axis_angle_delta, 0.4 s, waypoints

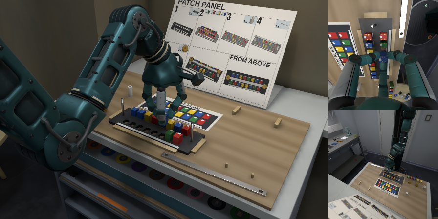R 443 -221 80, 0 0 -100, -52 86 0, 15, tips 0 -17 152, 16 9 151, -11 6 150. Base. Camera -178 -289 464, 86 9 -51, 10 -99 0

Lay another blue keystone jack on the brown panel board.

position: -2.3 -7.6 3.3; rotation: 0.00 0.10 -1.00 3.7; gripper: 0.1; thumb: 0.0 1.1 -0.5; index: -1.2 -1.0 -0.7; middle: 0.5 -0.3 -0.2
base: 0.0 0.0 0.0
